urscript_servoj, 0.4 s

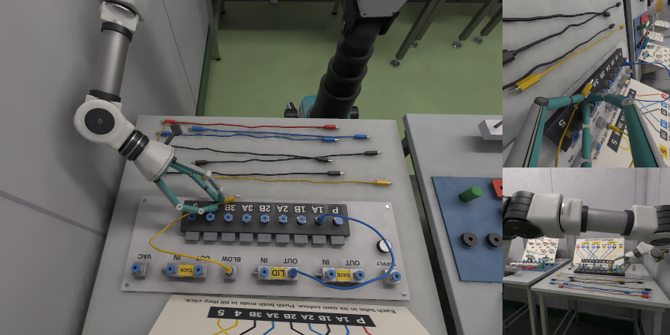R joints 65 82 -86 70 -30 65 114, 557 -463 48, 34 68 -65, 76 21 62, 12, tips 0 -12 199, 10 6 199, -11 6 199. Torso joints 308. Base. Camera 762 -381 654, -43 0 -90, 3 100 -1
servoj([1.1338, 1.4337, -1.4947, 1.2184, -0.5292, 1.1271, 1.9958])
rq_move(238)
set_thumb([0.000, -0.012, 0.199])
set_index([0.010, 0.006, 0.199])
set_middle([-0.011, 0.006, 0.199])
set_torso([0.308])
set_base([0.000, 0.000, 0.0000])

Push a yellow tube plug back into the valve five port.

servoj([1.1514, 1.4266, -1.5018, 1.2235, -0.5801, 1.1258, 2.1170])
rq_move(237)
set_thumb([0.000, -0.013, 0.199])
set_base([0.000, 0.000, -0.0001])
